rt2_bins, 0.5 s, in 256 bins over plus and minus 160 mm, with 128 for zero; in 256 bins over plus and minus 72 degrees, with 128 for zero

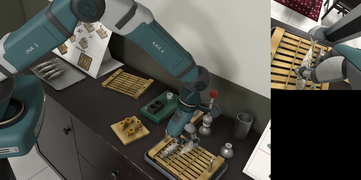R 605 -42 938, 46 13 -88, -87 -15 -47, 0, tips 50 34 122, 20 48 121, 5 40 64. Base. Camera 343 -625 1597, 12 79 -60, 99 -15 1

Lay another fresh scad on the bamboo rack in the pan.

0 128 128 106 128 128 128 253 128 128 128 128 128 128 128 128 128 128 128 128
